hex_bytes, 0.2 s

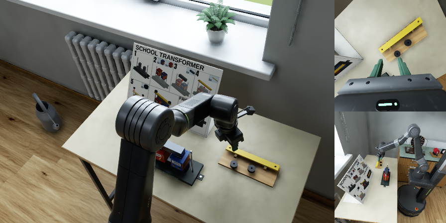R 138 979 642, 15 99 7, 46 0 -89, 42. Base. Camera 1110, -8 77 64, 100 10 0

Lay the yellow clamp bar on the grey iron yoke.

87D8468587BA7BB9C49E9800800800
